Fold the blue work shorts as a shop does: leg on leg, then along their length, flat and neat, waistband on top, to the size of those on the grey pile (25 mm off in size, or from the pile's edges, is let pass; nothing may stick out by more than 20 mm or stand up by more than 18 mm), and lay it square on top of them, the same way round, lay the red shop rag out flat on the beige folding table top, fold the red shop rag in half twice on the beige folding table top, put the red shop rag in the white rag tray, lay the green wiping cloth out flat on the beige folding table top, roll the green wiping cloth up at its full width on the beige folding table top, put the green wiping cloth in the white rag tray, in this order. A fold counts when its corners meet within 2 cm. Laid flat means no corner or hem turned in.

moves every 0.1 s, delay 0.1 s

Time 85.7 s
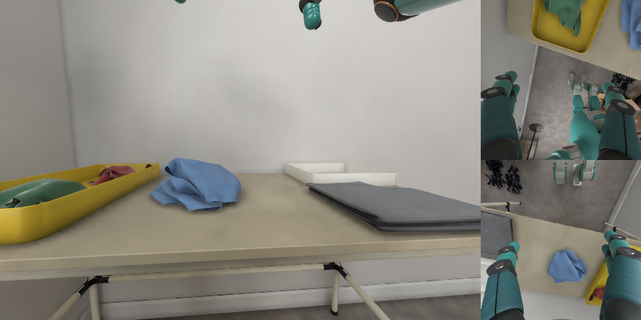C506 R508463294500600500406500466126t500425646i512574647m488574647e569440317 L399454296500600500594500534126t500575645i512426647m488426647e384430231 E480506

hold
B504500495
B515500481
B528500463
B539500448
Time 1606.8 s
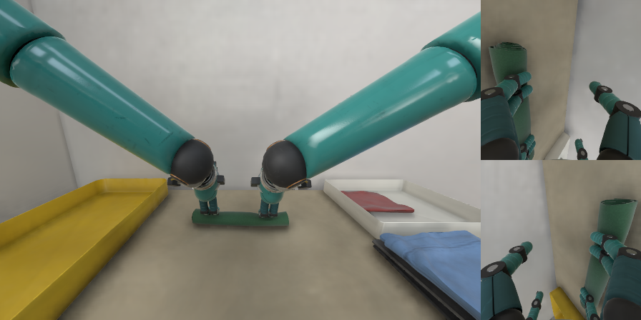C514 R518553361499558582500582442090t500446645i512553647m488553646e574476290 L481553364501558581501419558090t500554646i512447646m488447647e429472291 E500514

R500498501 L501498502
R501497501 L501498501
R501497501 L501497500
R500497500 L500497500
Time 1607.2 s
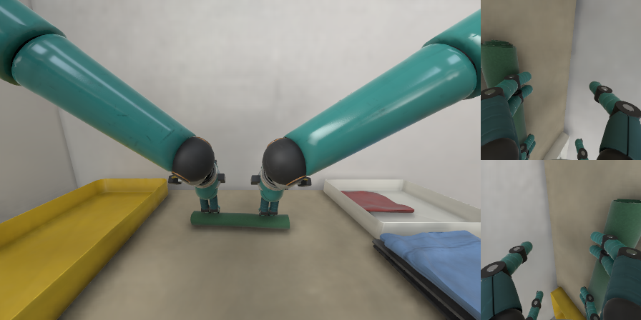C514 R518551362499558582500582442090t500446645i512553647m488553646e574475290 L482552364501558581501419558090t500554646i512447646m488447647e429471291 E500514

R499495500499500500500e498493501 L500496500499500500500
R499493500498500500500 L500495499498500500500
R500493499496500500500 L499493499496500500500
R501492499494500500500 L499492499494500500500
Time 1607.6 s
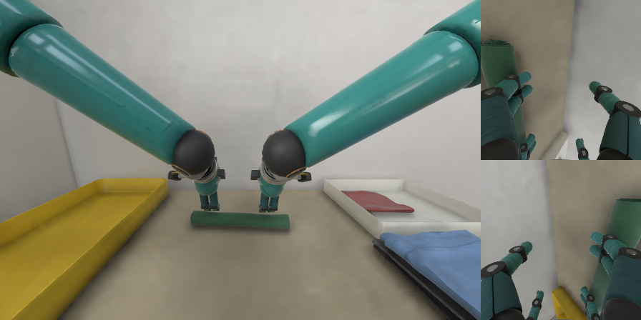C514 R518549362499560580500580440090t500446645i512553647m488553646e574473290 L482550364501560580501420560090t500554646i512447646m488447647e428469291 E500514

R501490499491500500500 L500490499491500500500
R501489498488500500500 L500491498488500500500
R500490498489500500500 L500490498489500500500
R499493497492500500500 L500492498492500500500e504485498
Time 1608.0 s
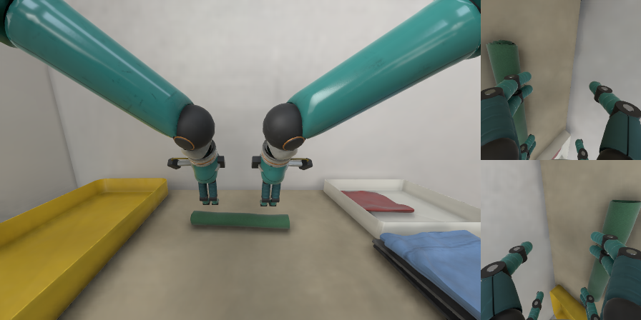C514 R518545361499570571499571430090t500446645i512553647m488553646e575466290 L482545363501571571501429571090t500554646i512447646m488447647e428462290 E500514

R500497498495500500500 L500496499495500500500
R500498500
hold
hold
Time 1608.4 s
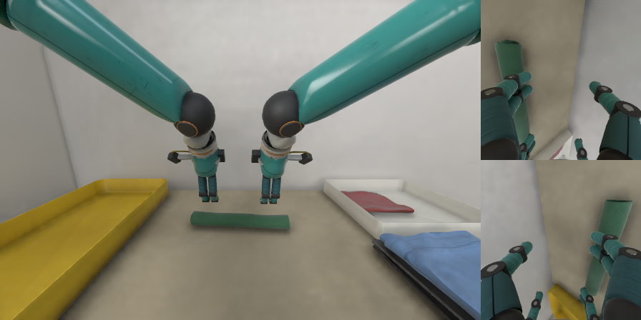C514 R518544360499575566499566425090t500446645i512553647m488553646e575463289 L482544363501575566501434575090t500554646i512447646m488447647e429459290 E500514

hold
hold
R500501497497500500500t500505500i500495500m500494500 L500500497497500500500t500495500i500506500m500505500
R500502495494500500500 L500501495493500500500
R499501493490500500500i500495500m500494500 L501501493490500500500
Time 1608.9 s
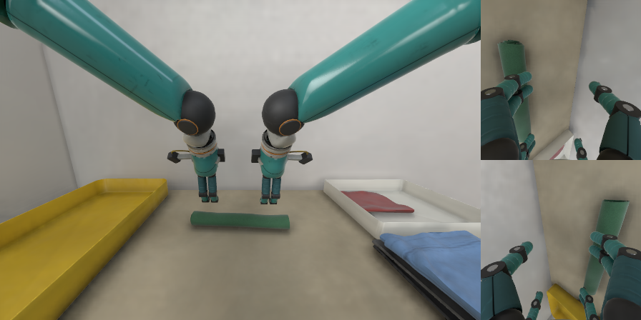C514 R518544359499577564499564423086t500448645i512551646m488551646e575463289 L482544362501577564501436577086t500552646i512450646m488449647e429458290 E500514

R499502491487500500500i500495500m500494500 L502502490488500500500i500505500m500505500
R499502492487500500500t500501500i500495500 L503502490487500501500t500499500m500505500
R499503493487500500500t500502500 L502503492487500501500t500499500
R499504494486500500500t500503500 L501505494486500500500t500497500
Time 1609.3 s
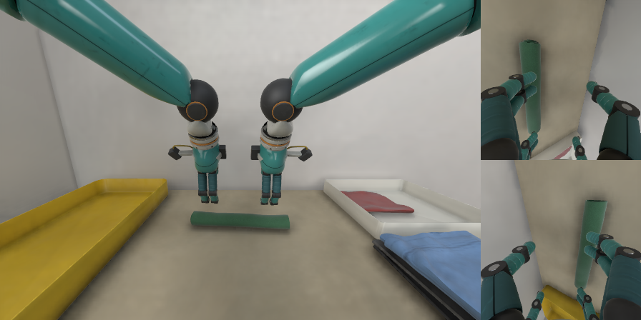C514 R518545355499587549499549413077t500451645i512546646m488545646e574461289 L482546358500587549501451587077t500549646i512455646m488455647e430457290 E500514

R499505496486500500500t500500501 L501506495486500500500t500499500m500501500
R500505498487500500500t500503500i500496500m500496500 L501505497487500500500t500497500i500504500m500503500
R500505498487500500500t500502500i500499500m500500501 L501505499487500500500i500501500m500501500
R500506499486500500500t500504500i500497500m500497501 L501505499486500500500t500497500i500503500m500503500
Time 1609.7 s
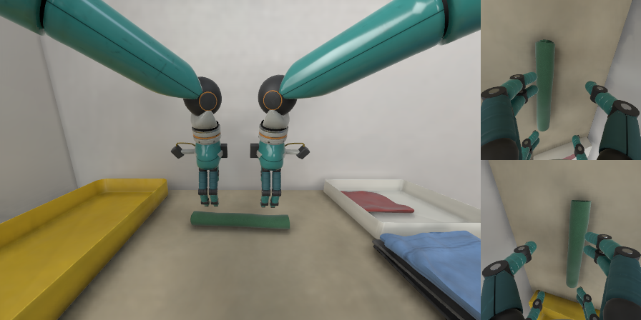C514 R517548353499595530499530405072t500453645i512543646m488543646e571464290 L483548355500595530501470595073t500547646i512457646m488457647e432461290 E500514

R501506500486500500500t500501500i500501500m500502500 L500507499486500500500t500499500i500499500m500499500
R501507500487500500500m500501500 L500508501487500500500
R501508500488500500500 L500507501488500500500i500498500
R501507501490500499500 L500506501490500501500
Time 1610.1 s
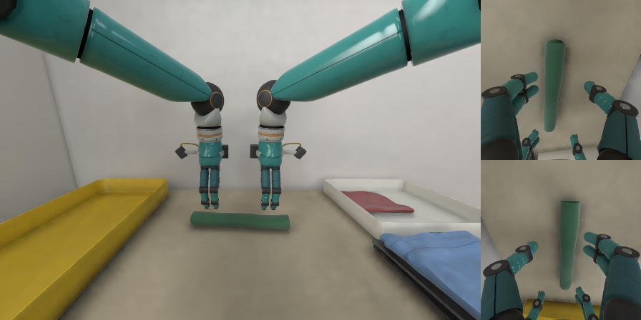C514 R518551353499600510499510400071t500455645i512543646m488543647e565471291 L483551355500600509501491600071t500545646i512457646m488457647e439470292 E500514

R500505501492500499500i500501500 L500505500492500501500
R500503500495500500500 L500502500496500500500
L499501500499500500500
hold
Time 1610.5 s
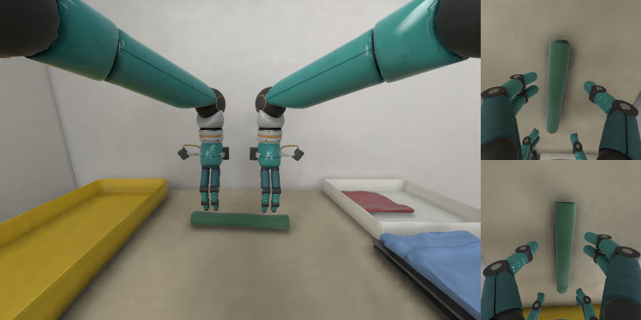C514 R518553352499600499500499400071t500455645i512544646m488544647e557477291 L483553355500600499501501600072t500545646i512456646m488456647e447476291 E500514

hold
hold
R500500500
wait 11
R499503499 L500504499
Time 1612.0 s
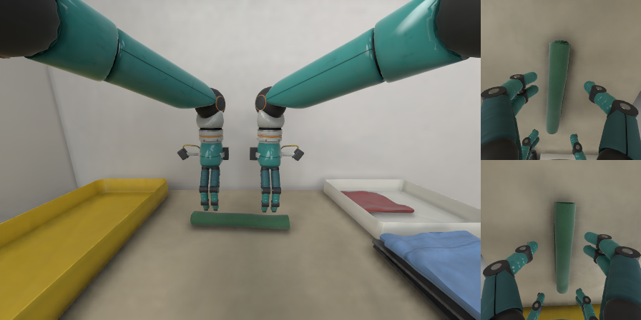C514 R518553352499600499499499400071t500455645i512544646m488544647e557477291 L483553355500600499501501600072t500545646i512456646m488456647e447476291 E500514

R499507498 L500508498
R499511497 L499511498
R498512497e501502501 L499512498
R498512497 L499512498e500503500
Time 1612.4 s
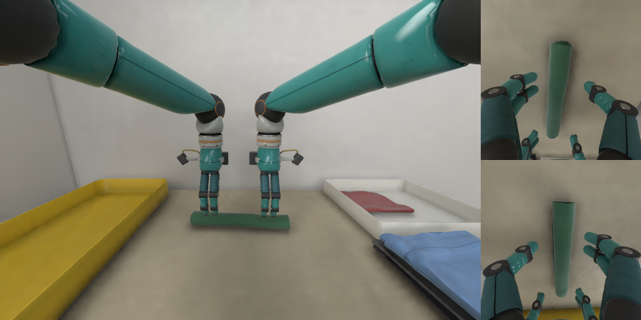C514 R517556351499600499500499400071t500455645i512544646m488544647e557478291 L482556354500600500501500600072t500545646i512456646m488456647e447478291 E500514

R499511498 L499512498
R500510499 L500508499
R500513497500500500500 L500512497
R499509499 L500510499
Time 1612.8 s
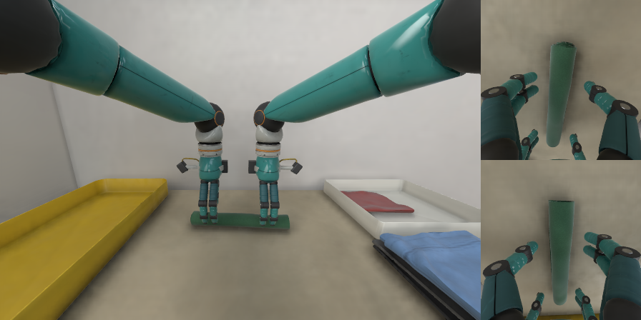C514 R517561350499600499500499400071t500455645i512544646m488544647e556480291 L482562353500600499501501600072t500545646i512456646m488456647e447480291 E500514

R500507500 L500507499
R500508499 L500508499
R500507499 L500508499
R500506500 L501508499
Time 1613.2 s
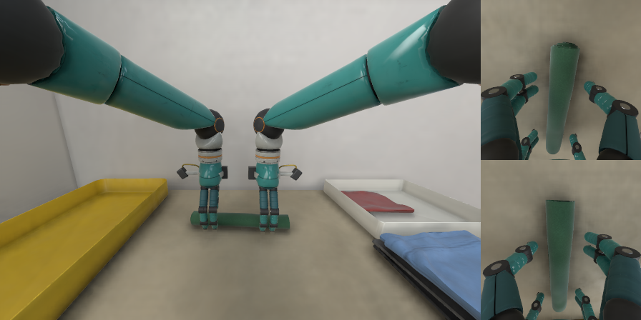C514 R517565350499600500500500400071t500455645i512544646m488544647e556482291 L482565353500600499501501600072t500545646i512456646m488456647e447482291 E500514

R500506500 L500506500
R499506500 L500506500
R500505500 L500505500
R500504500 L500504500
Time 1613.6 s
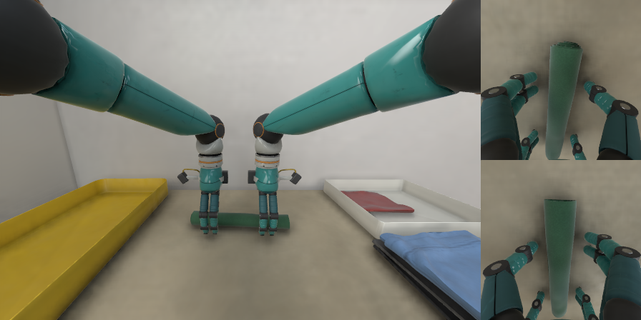C514 R516567350499600500500500400071t500455645i512544646m488544647e555484290 L482568352500600499501501600072t500545646i512456646m488456647e448485291 E500514

R500503500
L500501500
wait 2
Rt500508500i500491500m500492500 Lt500492500i500509500m500508500
Rt500512500i500488500m500488500 Lt500488500i500512500m500512500
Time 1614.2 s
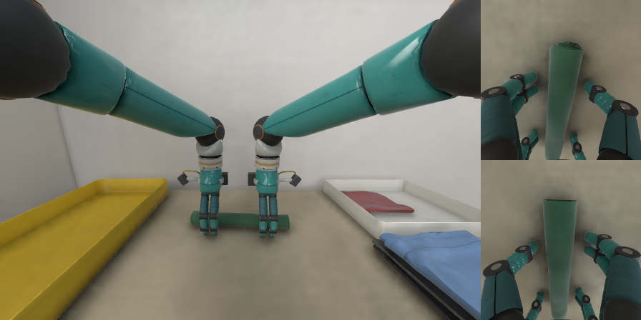C514 R517568350499600500500500400071t500455645i512544646m488544647e554485290 L482569352500600499501501600072t500545646i512456646m488456647e449486290 E500514

Rt500512500i500488500m500488500 Lt500488500i500512500m500512500
Rt500512500i500488500m500488500 Lt500488500i500512500m500512500
Rt500512500i500488500m500488500 Lt500488500i500512500m500512500
Rt500512500i500488500m500488500 Lt500487500i500512500m500512500
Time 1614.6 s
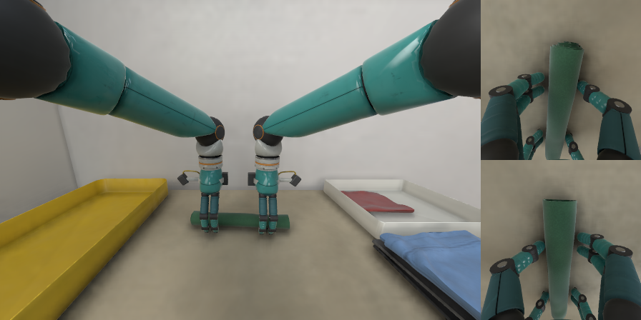C514 R517568350499600500500500400047t500468646i512531647m488532647e554485290 L482569352500600499501501600048t500533646i512468646m488467647e449486290 E500514

Rt500502500i500498500m500498500 Lt500498500i500501500m500501500
Rt500506498i500495499m500495499 Lt500494498i500504499m500504499
Rt500510497i500492498m500492498 Lt500490497i500507498m500508498
Rt500512496i500490497m500490497 Lt500487496i500510498m500511498
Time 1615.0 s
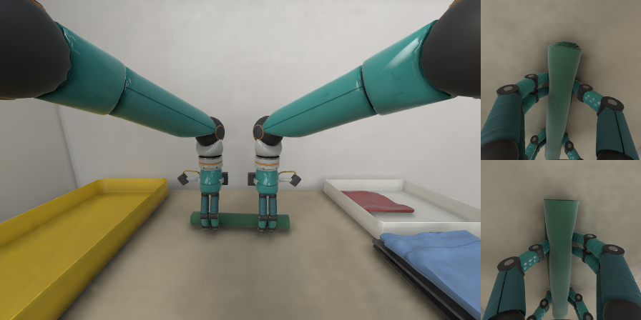C514 R517568350499600500500500400030t500476645i512523647m488523647e554485290 L482569352500600499501501600031t500524646i512476646m488475647e449486290 E500514

Ri500493498 Lm500508498
Rt500507499i500494499m500494499 Lt500494498i500506499m500506499
Rt500506498 Lt500495499i500505499m500505499
Lt500496499m500504499
Rt500507498m500494499 Lt500497500
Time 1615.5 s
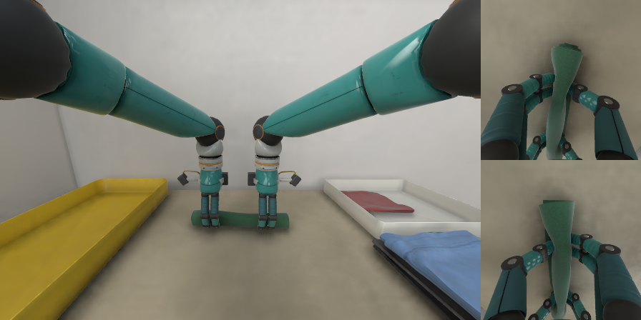C514 R516568350499600500500500400016t500483644i512516646m488517646e554485290 L482569352500600499501501600013t500514643i512484645m488484645e449486290 E500514

Rt500505499i500496499m500496499 Lt500499500i500502500m500502500
Rt500504499i500497499 Lt500500501i500501500m500501500
Rt500503499m500498499 Lt500500501m500500501
Rt500502500i500499500m500498500 Lt500501500i500500501
Rt500501500m500499500
Rt500501500i500500501 Lt500500501
Lt500500501
Rt500501500m500499500 L500500500m500499500
R500499500 L500499500m500501500
R500497500 L500497500
R500494501 L500494500m500501500
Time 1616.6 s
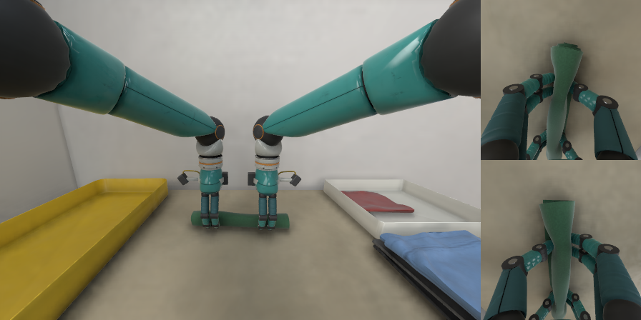C514 R517568350499600500500500400018t500482645i512517647m488517646e554485290 L482568352500600499501501600016t500516646i512483647m488483646e449485290 E500514

R500492500 L499492500
R500491500 L499491500
R500490500 L500490500
R499489500 L500489500
